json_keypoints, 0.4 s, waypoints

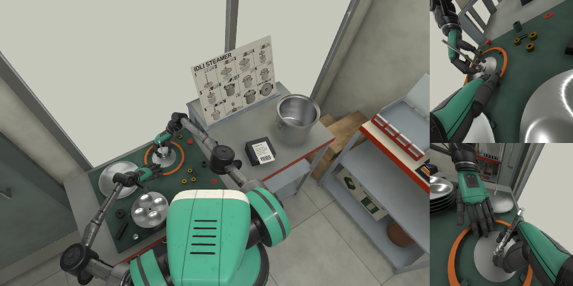R 626 -52 38, -33 14 -93, 40 92 0, 27, tips 15 26 125, 24 68 126, 6 68 126, -10 40 66, -21 39 60. L 528 83 8, -4 6 -100, -49 87 7, 28, tips 56 -104 74, 26 -140 101, 4 -153 102, -17 -145 98, -40 -121 88. Base. Camera -116 91 1252, 46 -28 -84, -52 -86 0
{"right": {"points": [665.3, -68.3, 149.6, 616.3, -73.3, 37.6, 635.1, -29.9, 37.4], "thumb": [15.0, 25.6, 124.6], "index": [24.1, 68.1, 125.8], "middle": [6.2, 67.6, 125.6], "ring": [-10.0, 40.2, 66.0], "little": [-21.1, 38.8, 59.8]}, "left": {"points": [532.8, 75.0, 128.1, 516.5, 103.4, 10.2, 540.2, 62.0, 6.6], "thumb": [55.6, -104.1, 73.9], "index": [26.5, -140.5, 100.8], "middle": [4.3, -153.3, 101.7], "ring": [-17.4, -144.7, 97.6], "little": [-39.7, -121.2, 87.5]}, "base": [0.0, 0.0, 0.000]}

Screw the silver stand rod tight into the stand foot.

{"right": {"points": [667.3, -68.8, 149.7, 620.8, -67.7, 37.7, 635.1, -35.8, 37.5], "thumb": [15.1, 32.8, 124.6], "index": [24.1, 61.0, 125.9], "middle": [6.2, 63.6, 125.3], "ring": [-10.0, 40.3, 66.0], "little": [-20.9, 38.8, 59.8]}, "left": {"points": [533.5, 74.3, 126.6, 516.9, 103.0, 9.0, 539.5, 63.3, 5.0], "thumb": [55.7, -104.0, 73.9], "index": [27.2, -143.4, 96.9], "middle": [5.3, -150.2, 105.0], "ring": [-17.8, -144.5, 98.3], "little": [-40.2, -122.9, 85.0]}, "base": [0.1, 0.0, 0.000]}
